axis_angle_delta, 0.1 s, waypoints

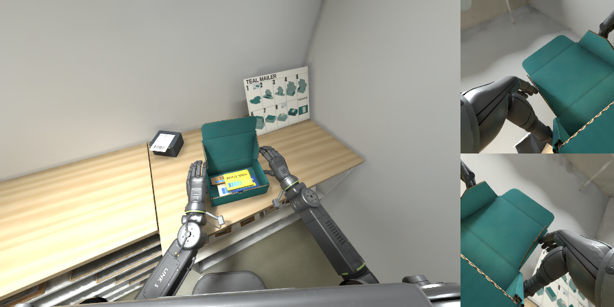R 508 -152 972, 78 41 -47, 41 22 88, 81, tips 13 -11 103, 18 93 102, 3 89 105, -11 90 102, -23 88 86. L 452 73 973, 88 -3 -47, -47 1 -88, 81, tips 12 11 103, 17 -83 106, 3 -89 105, -11 -90 102, -24 -88 86. Base. Head -3 48. Camera 130 -5 1445, 67 -3 -74, -5 -100 0

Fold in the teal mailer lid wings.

right position: 0.7 0.4 0.0; rotation: 0.76 -0.30 -0.58 0.4; thumb: 0.2 0.0 0.0; index: 0.1 -0.6 0.3; middle: 0.0 0.0 0.0; ring: 0.0 0.0 0.0; little: 0.0 0.0 0.0
left position: 1.1 0.3 0.0; rotation: 0.75 0.58 -0.33 0.2; thumb: 0.0 0.0 0.0; index: 0.1 0.0 0.0; middle: 0.0 0.0 0.0; ring: 0.0 0.0 0.0; little: 0.0 0.0 0.0
base: 0.0 0.0 0.0
head: -0.2 0.0
